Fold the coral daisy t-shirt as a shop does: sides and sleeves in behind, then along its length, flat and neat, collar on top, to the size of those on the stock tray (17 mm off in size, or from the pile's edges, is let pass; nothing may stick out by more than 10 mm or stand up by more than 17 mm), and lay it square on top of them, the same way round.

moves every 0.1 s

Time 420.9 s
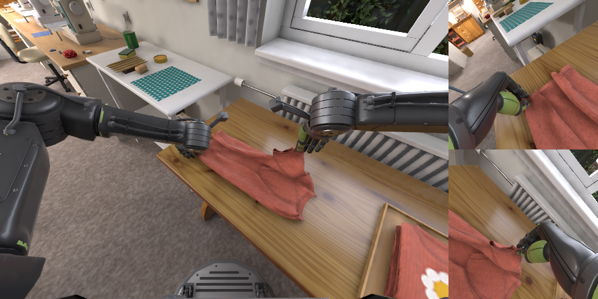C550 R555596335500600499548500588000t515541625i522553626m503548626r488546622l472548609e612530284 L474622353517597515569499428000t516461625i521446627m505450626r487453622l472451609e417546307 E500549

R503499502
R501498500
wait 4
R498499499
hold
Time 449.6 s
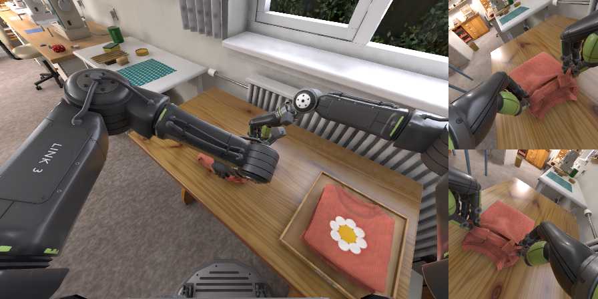C550 R524614354487597481416500555000t515539624i522551626m505549626r487547622l472549610e603555297 L506613328516597517573500432000t516461625i521446627m505450626r487453622l472451609e447542312 E500549

R489482507 L488483507
R487480509 L487480508
R486479509500501500500 L485479510
R484477510 L483478511e481483496
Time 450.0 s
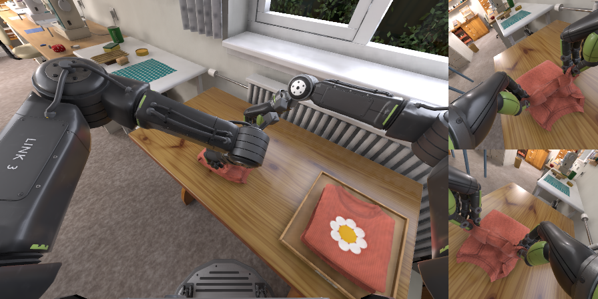C550 R519606358487597481417500555000t515539624i522551626m505549626r487547622l472549610e598552300 L500605332516597517573500431000t516461625i521446627m505450626r487453622l472451609e439537311 E500549

R483477512 L482478511500501501500
R482477513 L481478513
R481478513 L481478513
R480478513 L480478514
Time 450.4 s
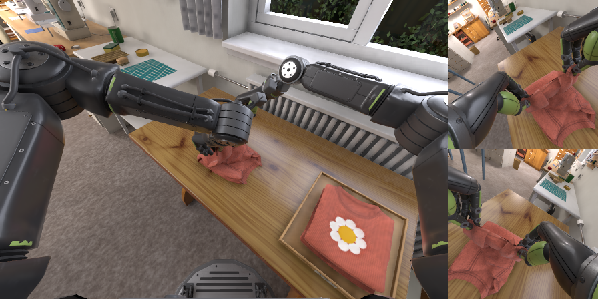C550 R511597363487597481417500555000t515539624i522551626m505549626r487547622l472549610e590549305 L492597338515597516572500431000t516461625i521446627m505450626r487453622l472451609e430532308 E500549

R480478514501501500500 L480479514
R480480514 L480481514
R480481514e471491511 L480481514
R480482514e470489509 L480483514
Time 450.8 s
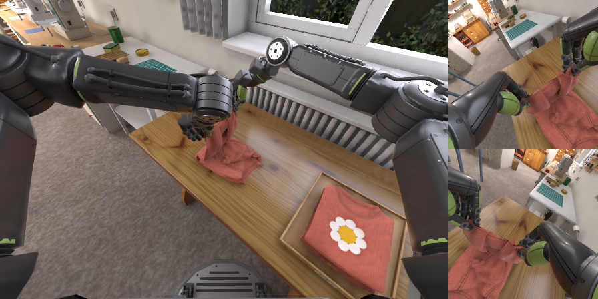C550 R503589370487597481417500556000t515539624i522551626m505549626r487547622l472549610e579545309 L484588344515597516572500431000t516461625i521446627m505450626r487453622l472451609e421528305 E500549

R482484513 L481485513
R484487512 L482486511
R485488511 L484487510
R487490509 L487490509
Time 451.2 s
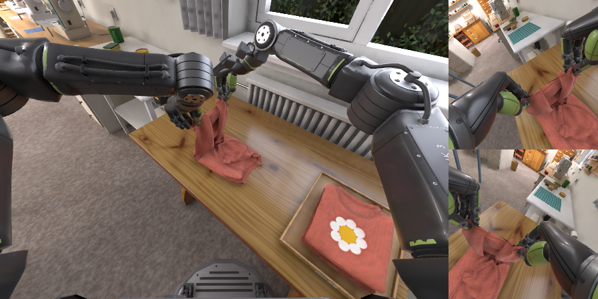C550 R495583376488597481417500556000t515539624i522551626m505549626r487547622l472549610e567542312 L476582350515597517572500431000t516461625i521446627m505450626r487453622l472451609e415526302 E500549

R489492507 L490492507e493496496
R494495503 L495495504
hold
hold
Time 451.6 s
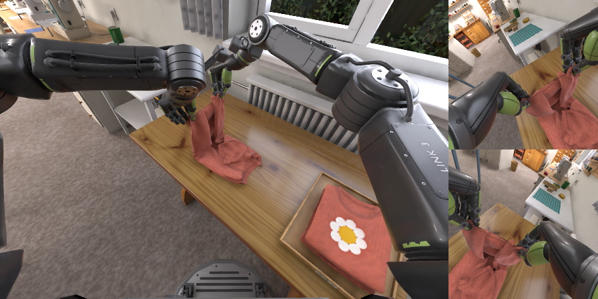C550 R492581378488598482417500556000t515539624i522551626m505549626r487547622l472549610e562542312 L473581352516597517572500431000t516461625i521446627m505450626r487453622l472451609e413526300 E500549

hold
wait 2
R501499499
L501499498
hold
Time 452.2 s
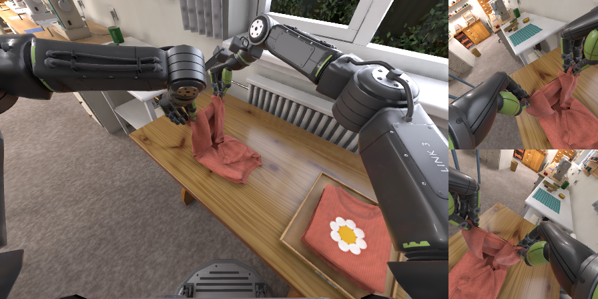C550 R492581378488598482417500556000t515539624i522551626m505549626r487547622l472549610e562542312 L473581352515597517572501431000t516461625i521446627m505450626r487453622l472451609e413526300 E500549

hold
hold
R498500500 L498500501
R496501502 L495501503
R495502503 L494502504
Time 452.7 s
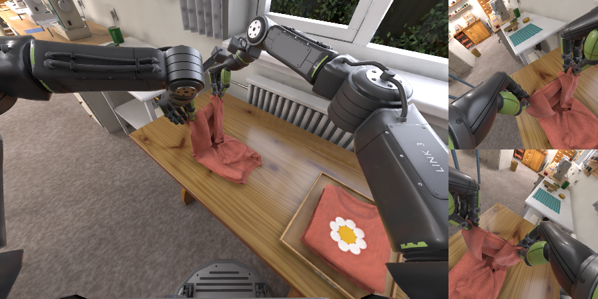C550 R491582379488598482417500556000t515539624i522551626m505549626r487547622l472549610e560542313 L472582353515597517572501431000t516461625i521446627m505450626r487453622l472451609e412526300 E500549

R495502503 L494503504
R495503502 L496504503
R497504502 L497504502
R498505501 L498505501
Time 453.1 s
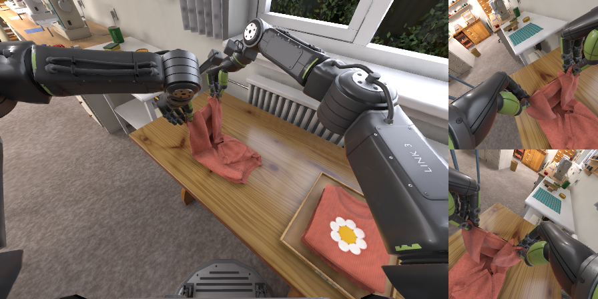C550 R489584380488597482417500556000t515539624i522551626m505549626r487547622l472549610e555543313 L470584355515597517572501431000t516461625i521446627m505450626r487453622l472451609e411528300 E500549

R500506499 L500506499
R504507497 L503507496
R508508494 L507508494
R512509490 L512509491
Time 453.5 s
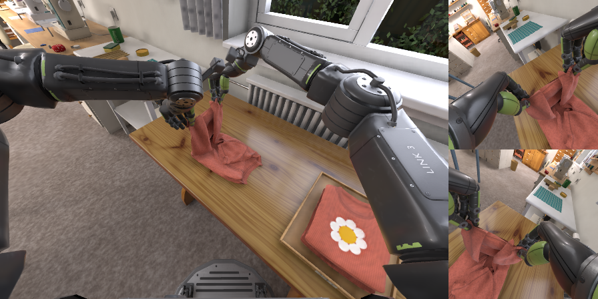C550 R491588379488598482417500556000t515539624i522551626m505549626r487547622l472549610e558545313 L472588353515597517572501431000t516461625i521446627m505450626r487453622l472451609e412529301 E500549

R514510488 L514510489
R515512488 L515511488
R515513488 L515512488e513503506
R515514487 L516514488e514502506
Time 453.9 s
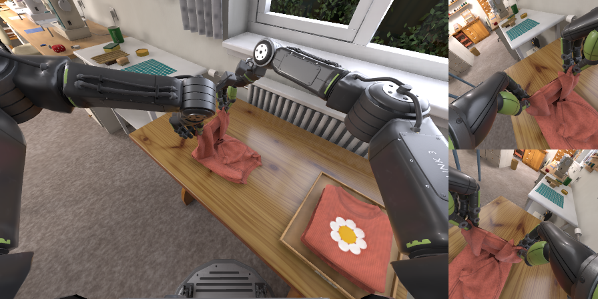C550 R497593374487598482417500556000t515539624i522551626m505549626r487547622l472549610e570548312 L478593348515597517572501431000t516461625i521446627m505450626r487453622l472451609e417531304 E500549

R516514486500499500500 L516514487e515506507
R516515486 L517515486500499499500e516510508
R516516486 L517515486e517508507
R516516487e519505493 L516515487e518509507
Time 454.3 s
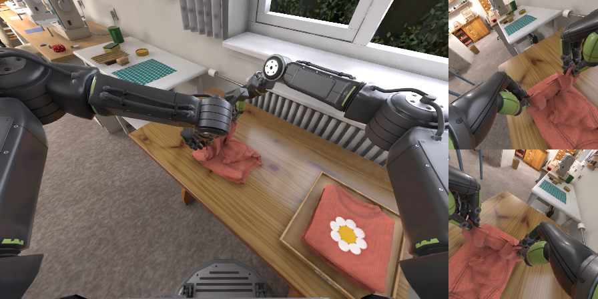C550 R504601369487598482417500556000t515539624i522551626m505549626r487547622l472549610e581551309 L486600343516597517573500431000t516461625i521446627m505450626r487453622l472451609e423533307 E500549

R515514487499499500500 L515515487
R514513488 L515514488
R514514488 L514514489
R513513489 L513513489
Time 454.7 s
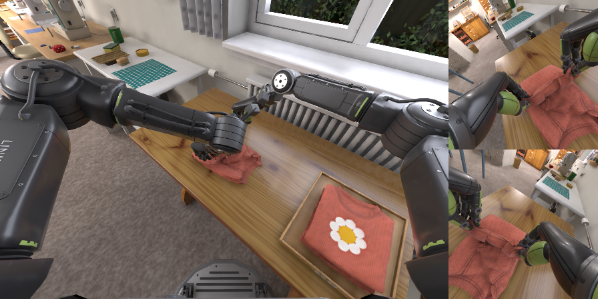C550 R511607364487597481416500555000t515539624i522551626m505549626r487547622l472549610e588553306 L492607338516597517573500431000t516461625i521446627m505450626r487453622l472451609e430538310 E500549

R512512490 L512512489
R511512490 L512511491500499500500
R510511491 L510511492
R509509492 L509510492
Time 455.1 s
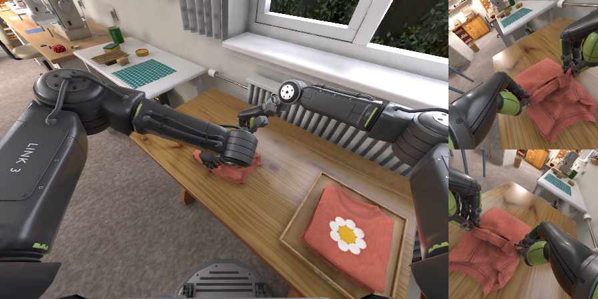C550 R516613360487597481416500555000t515539624i522551626m505549626r487547622l472549610e594556303 L497613335515597517573500432000t516461625i521446627m505450626r487453622l472451609e437542311 E500549

R508508493 L508508492
R506507493500499499500 L507507493
R505506495 L506505495e508503501
R502502497 L502503497e505499500
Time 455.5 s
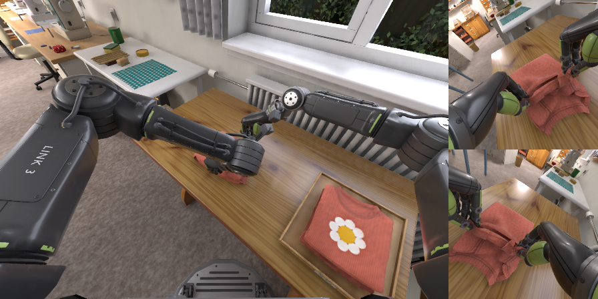C550 R518616358488597481416500554000t515539624i522551626m505549626r487547622l472549610e597558301 L500616332515597517573500432000t516461625i521446627m505450626r487453622l472451609e441545312 E500549

Re501500499 L500501498
hold
hold
R500500499
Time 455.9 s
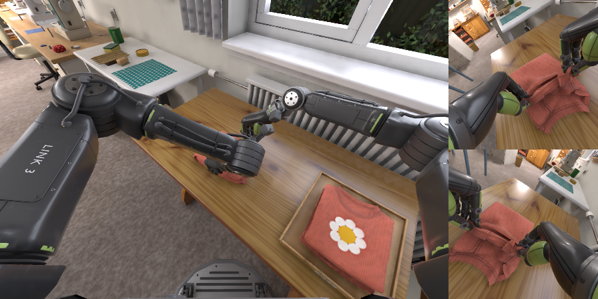C550 R518616358488597481416500554000t515539624i522551626m505549626r487547622l472549610e597557301 L500616332515597517573500432000t516461625i521446627m505450626r487453622l472451609e441544312 E500549

hold
hold
L498499500
R499498499
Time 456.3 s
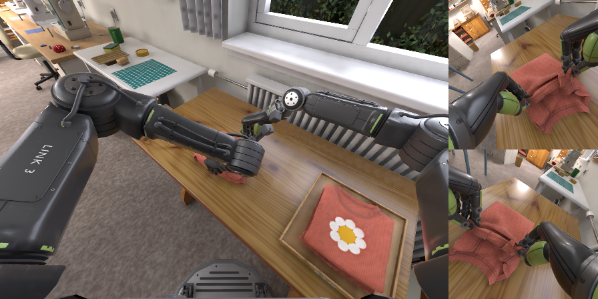C550 R519616358488597481416500554000t515539624i522551626m505549626r487547622l472549610e597558301 L500616332515597517573500432000t516461625i521446627m505450626r487453622l472451609e441544312 E500549

hold
hold
hold
R500499498t505535481i496477489m500490494r500503500l499502500 L501498498t501482493i499513495m500503497r500497500l499497501
R502499497t502513494i498497498m499507499r499512501l497512502 L502498497t500499498i500497500m499489500r499488501l497487502
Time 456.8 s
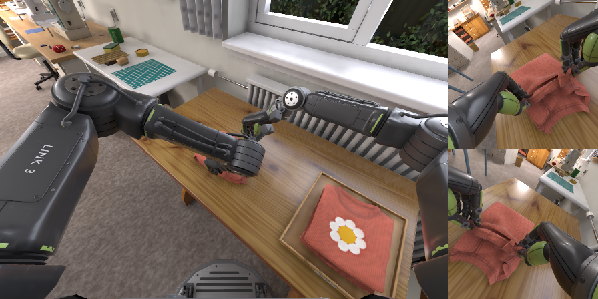C550 R519616358488597481416500554000t515539624i522552626m503549626r487549622l471551610e597558301 L501616332515597517573500432000t516462625i521447626m505449625r487451622l471449610e441544312 E500549

R502499497t500485500i500521500m500526500r499530502l498525501 L502499497t499519500i500478500m499475500r498470502l498474501
R502498497t501473501i499524500m500528501r500528501l501528500 L502499497t499525500i500474500m500473500r500474500l501474500
R502498497t501469501i499527498m501519499r501516499 L501499497t499523500i500478498l502483499
R502498497t500484501i499514499m501511499r501508498l502510498 L501499497t500511499i500488498m500491499r502491498l501490498
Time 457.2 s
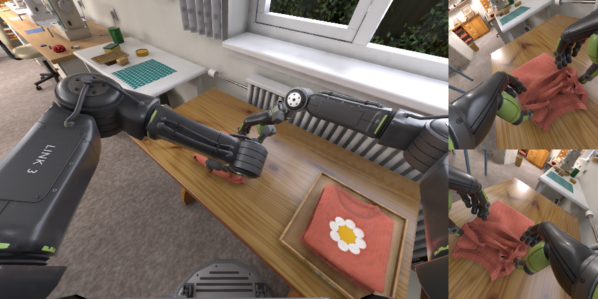C550 R520616357488597481416500554050t515513624i521579625m503577626r487578623l471580610e598557300 L501616331515597517573500432050t515486624i521422626m504420625r487423622l471421610e442545312 E500549

R501499497t500496500m501505499l501505499 L502499497t500504500i500495499m500497500l502494499
R501499497l501503499 L502498497t500501500
R502499497i500499500 L502499497r500499500
R502498497r500501500 L502499496
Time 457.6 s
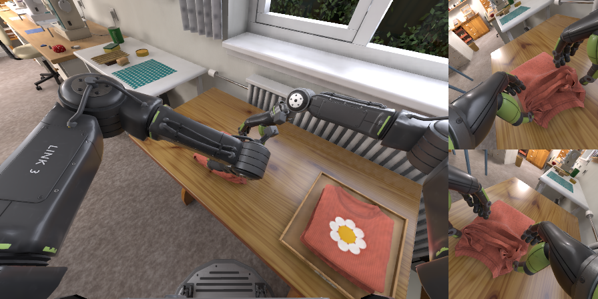C550 R521616356488597481416500554054t515512624i521581625m504581625r487581622l472584609e600557299 L503616330515597517573500432055t515488624i521418625m504418625r488418622l473416610e444545312 E500549

R502498497 L502499496
R502498497 L501499497
R502498497 L501499497
R502499497 L502498497
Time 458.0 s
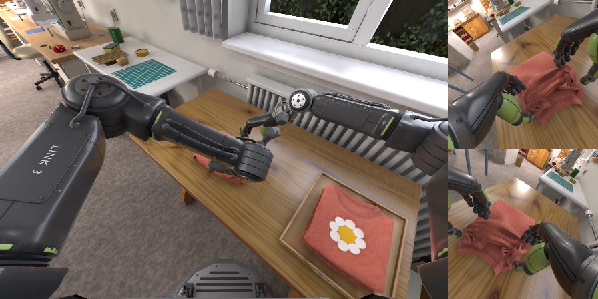C550 R522616355488597481416500554054t515512624i521581625m504581625r487582622l472584609e601557298 L504616329515597517573500432055t515488624i521418625m504418625r488418622l473416610e445545312 E500549

R502499497 L502498497
R502498497 L502499497
R502498497 L502499497
R502498497 L502499497
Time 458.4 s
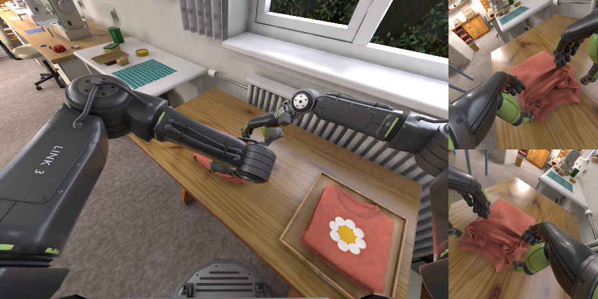C550 R524615354488597481416500554054t515512624i521581625m504581625r487582622l472584609e602557297 L505615328515597517573500432055t515488624i521418625m504418625r488418622l473416610e446545312 E500549

R502499496 L503499496
R504499494500501500500e506498495 L504499495
R506499493e507496495 L505498494500501500500
R507498492 L506498493
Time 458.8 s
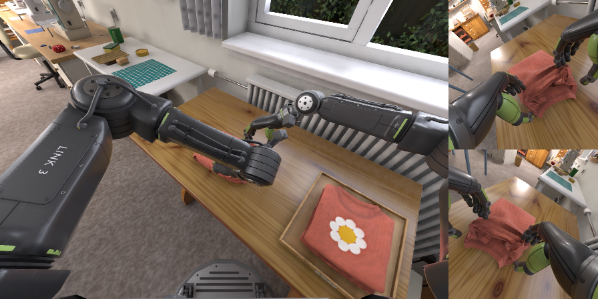C550 R526615352488597481416500555054t515512624i521581625m504581625r487582622l472584609e605555295 L507615326515597516573500432055t515488624i521418625m504418625r488418622l473416610e448545312 E500549

R507498492500501500500 L507498492500501500500
R507496493 L507497493
R505497495 L504498495
R503497496 L502497497e503503500
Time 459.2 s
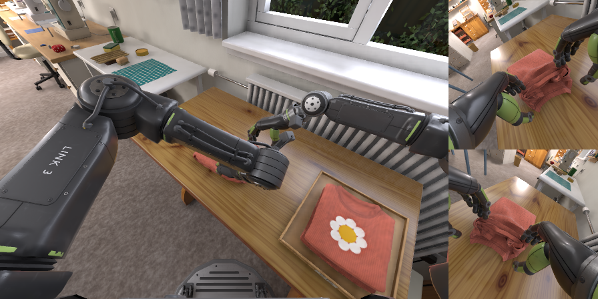C550 R529614350487597481417500556054t515512624i521581625m504581625r487582622l472584609e608555293 L510614324515597516572500431055t515488624i521418625m504418625r488418622l473416610e451545312 E500549

R501495497 L501495498e499507501
R500493498501500501500 L500493499501501500500e498507501
R499491499 L499491499501500501500e500503500
R499490499501500501500 L500490499501500502500e501502500
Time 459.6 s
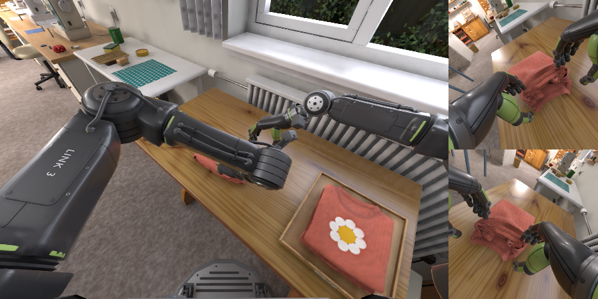C550 R529611349486597482417499556054t515512624i521581625m504581625r487582622l472584609e609554292 L510611324514597517572501431055t515488624i521418625m504418625r488418622l473416610e451548312 E500549

R499490498501500502500 L500490499502500501500e501505500
R499491499 L500491499e501505500
R499495499 L499495499501500501500
hold
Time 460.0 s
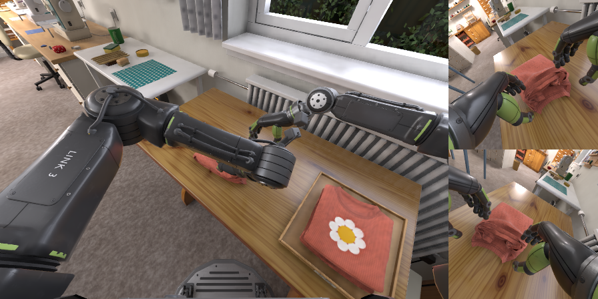C550 R529610349485597483417497556054t515512624i521581625m504581625r487582622l472584609e610554291 L511609324513597519572504431055t515488624i521418625m504418625r488418622l473416610e451550312 E500549

R499499499 L499500499500500500500
hold
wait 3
R498499500
hold
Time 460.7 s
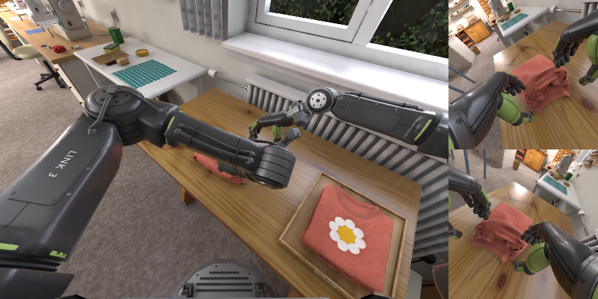C550 R529609349485597483417497556054t515512624i521581625m504581625r487582622l472584609e609554291 L511609324513597519572504431055t515488624i521418625m504418625r488418622l473416610e451550312 E500549

hold
hold
R498499500501500501500 L498500501501500501500
R496500501502500502500 L497500503502500501500
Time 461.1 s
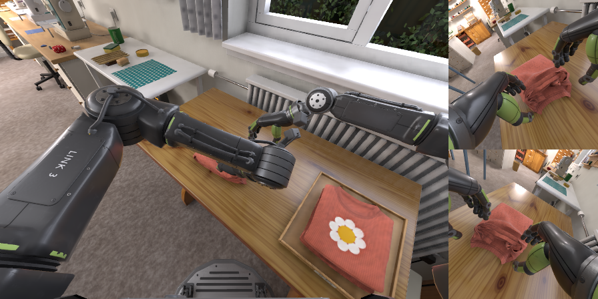C550 R529609350484597483417496556054t515512624i521581625m504581625r487582622l472584609e609554291 L510610324512597519572504431055t515488624i521418625m504418625r488418622l473416610e451550312 E500549

R494501502502500503500 L496501504503500502500
R493502502502500503500 L495502504503500502500
R494503502502500503500 L495503504503500502500
R494504502502500503500 L495503504503500502500e499509501
